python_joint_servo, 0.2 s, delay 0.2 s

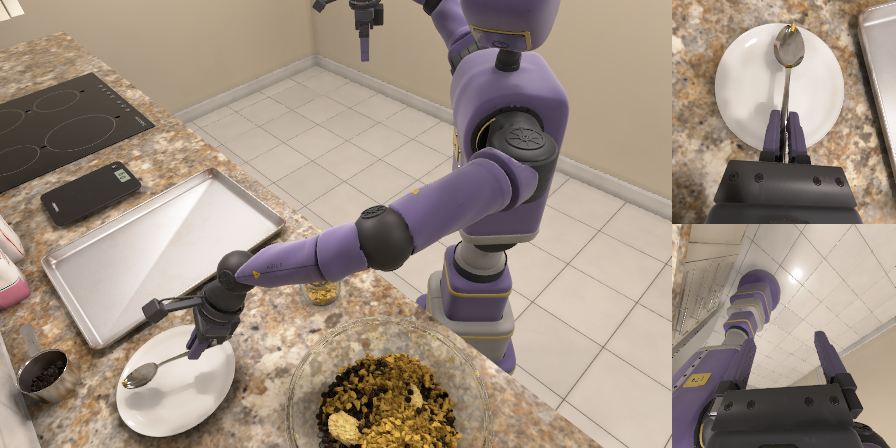R joints 149 74 -112 107 -66 116 -144, 267 -292 295, 0 0 -100, 0 -100 0, 68. L joints 93 40 -118 51 78 -40 -129, 546 339 73, 55 26 -79, 42 -91 0, 9. Torso joints 428. Camera 247 688 697, 9 -71 -70, -100 -6 -7
right.servo_j([2.603, 1.298, -1.950, 1.873, -1.144, 2.027, -2.516])
right.gripper.move(0.068)
left.servo_j([1.630, 0.690, -2.062, 0.886, 1.363, -0.696, -2.246])
left.gripper.move(0.009)
torso.move(0.428)

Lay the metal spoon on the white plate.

left.servo_j([1.624, 0.690, -2.068, 0.892, 1.343, -0.683, -2.221])
left.gripper.move(0.000)
